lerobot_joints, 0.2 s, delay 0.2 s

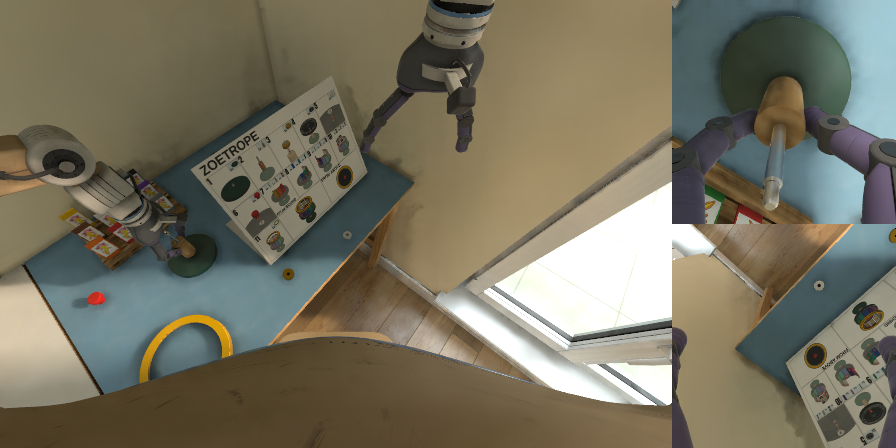R joints 124 8 -103 87 -84 33 77, 392 -118 1104, 0 0 -100, 0 100 0, 126, tips 0 -74 146, 0 74 147. L joints 77 54 -103 94 -63 -11 131, 368 384 807, 5 -2 -100, -100 -5 -5, 24, tips 0 19 146, 0 -22 146. Torso joints 536. Base. Camera 86 1 1388, 50 0 -86, 0 -100 0
{"right_j1.pos": 123.6, "right_j2.pos": 8.2, "right_j3.pos": -103.0, "right_j4.pos": 87.2, "right_j5.pos": -84.1, "right_j6.pos": 32.6, "right_j7.pos": 77.0, "right_grip.pos": 100, "right_thumb_x.pos": 0.0, "right_thumb_y.pos": -74.4, "right_thumb_z.pos": 146.1, "right_index_x.pos": 0.0, "right_index_y.pos": 73.6, "right_index_z.pos": 146.7, "left_j1.pos": 76.8, "left_j2.pos": 54.3, "left_j3.pos": -102.9, "left_j4.pos": 94.1, "left_j5.pos": -63.4, "left_j6.pos": -10.9, "left_j7.pos": 131.2, "left_grip.pos": 19, "left_thumb_x.pos": 0.0, "left_thumb_y.pos": 18.9, "left_thumb_z.pos": 145.6, "left_index_x.pos": 0.0, "left_index_y.pos": -22.0, "left_index_z.pos": 145.9, "t1.pos": 535.6, "forward.pos": 0.0, "left.pos": 0.0, "turn_left.pos": 0.0}

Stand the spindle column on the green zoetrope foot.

{"right_j1.pos": 123.6, "right_j2.pos": 8.2, "right_j3.pos": -103.0, "right_j4.pos": 87.3, "right_j5.pos": -84.1, "right_j6.pos": 32.6, "right_j7.pos": 77.0, "right_grip.pos": 100, "right_thumb_x.pos": 0.0, "right_thumb_y.pos": -74.4, "right_thumb_z.pos": 146.1, "right_index_x.pos": 0.0, "right_index_y.pos": 73.6, "right_index_z.pos": 146.8, "left_j1.pos": 77.2, "left_j2.pos": 54.5, "left_j3.pos": -103.4, "left_j4.pos": 94.2, "left_j5.pos": -62.8, "left_j6.pos": -10.5, "left_j7.pos": 125.4, "left_grip.pos": 8, "left_thumb_x.pos": 0.0, "left_thumb_y.pos": -12.7, "left_thumb_z.pos": 129.2, "left_index_x.pos": 0.0, "left_index_y.pos": 26.5, "left_index_z.pos": 114.1, "t1.pos": 535.5, "forward.pos": 0.0, "left.pos": 0.0, "turn_left.pos": 0.0}
